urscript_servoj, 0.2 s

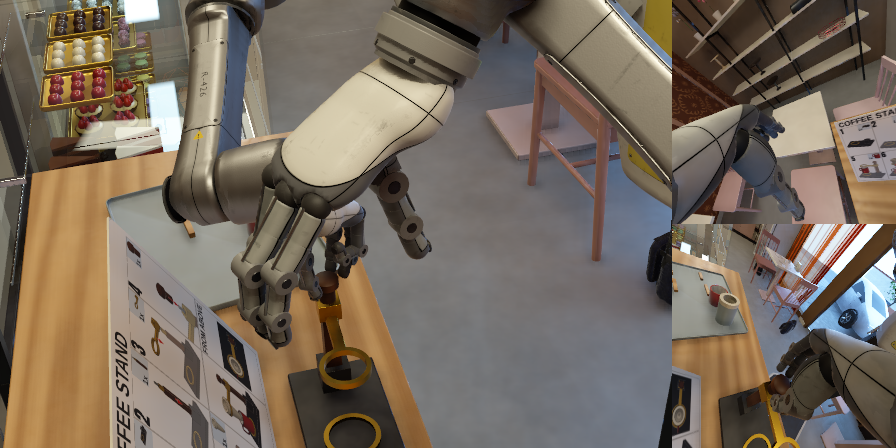R joints 89 58 -101 97 -65 97 27, 474 -246 191, 0 0 -100, -91 -40 0, 35, tips 14 25 134, 26 77 136, 6 76 135, -11 43 71. L joints 88 44 -43 106 66 -109 69, 663 94 506, 0 0 -100, -100 0 0, 104, tips 9 10 133, 25 -112 135, 7 -113 135, -11 -113 131. Torso joints 833. Base. Camera 921 519 899, -42 -69 -58, -83 56 -7
servoj([1.5527, 1.0146, -1.7554, 1.6990, -1.1311, 1.6998, 0.4696]) # right
rq_move(169) # right
set_thumb([0.014, 0.025, 0.134]) # right
set_index([0.026, 0.077, 0.136]) # right
set_middle([0.006, 0.076, 0.135]) # right
set_ring([-0.011, 0.043, 0.071]) # right
servoj([1.5389, 0.7602, -0.7544, 1.8435, 1.1508, -1.8982, 1.2075]) # left
rq_move(0) # left
set_thumb([0.009, 0.010, 0.133]) # left
set_index([0.025, -0.112, 0.135]) # left
set_middle([0.007, -0.113, 0.135]) # left
set_ring([-0.011, -0.113, 0.131]) # left
set_torso([0.833])
set_base([0.000, 0.000, 0.0000])

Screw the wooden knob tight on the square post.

servoj([1.5516, 1.0122, -1.7555, 1.6994, -1.1308, 1.6976, 0.4726]) # right
rq_move(173) # right
set_thumb([0.014, 0.026, 0.135]) # right
set_index([0.026, 0.074, 0.136]) # right
set_middle([0.006, 0.074, 0.136]) # right
set_base([0.000, 0.000, -0.0001])
